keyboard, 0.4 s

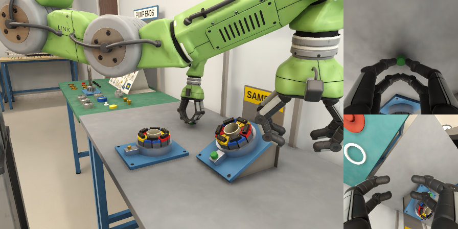R 211 182 398, 5 99 13, -93 1 36, 40, tips 18 -28 131, 18 28 131, -18 27 130, -18 -27 130. L 72 356 1014, -11 98 -18, 85 0 -53, 15, tips 18 16 146, 18 -16 146, -18 -6 142, -18 6 142. Base. Camera 1263, 0 31 95, 100 1 0

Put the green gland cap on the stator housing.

R> x1 L> a11 r68 s14 i4 e1 l2 x15
